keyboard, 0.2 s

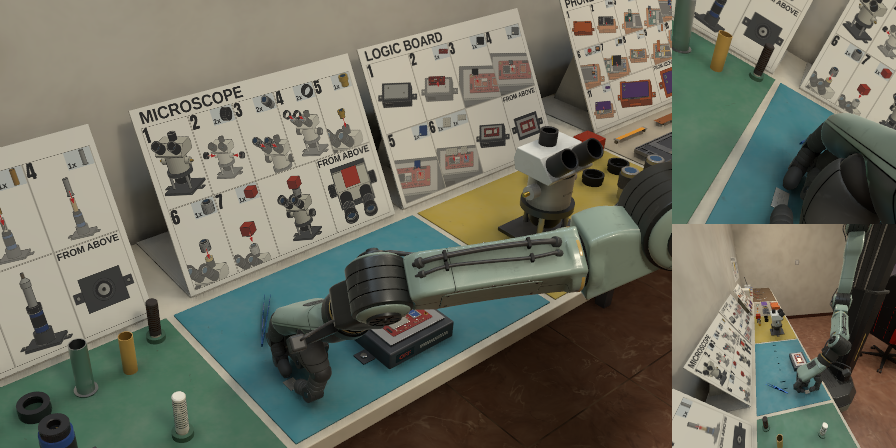R -46 792 840, -9 99 -6, -53 0 85, 9, tips 22 36 128, 23 76 131, 8 52 89, -14 48 80. Camera 790, 1 53 85, 100 -1 0

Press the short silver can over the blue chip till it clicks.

> f2
